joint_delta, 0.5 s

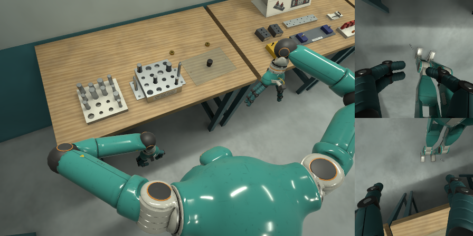R joints 85 73 -64 103 114 -107 -37, 371 -273 1048, -34 1 -94, 2 100 0, 126, tips 0 -75 146, 12 74 147, -12 74 147. L joints 59 70 -89 128 -116 65 -1, 254 241 755, -10 -2 -99, 23 -97 0, 37, tips 0 31 131, 12 -23 131, -12 -24 131. Torso joints 486. Base. Camera -9 237 1771, 42 -15 -89, -17 -98 8

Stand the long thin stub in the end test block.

R498498498498499500498500m500500500 L306463485431315393751493t500493499i500501500m500501500 T501
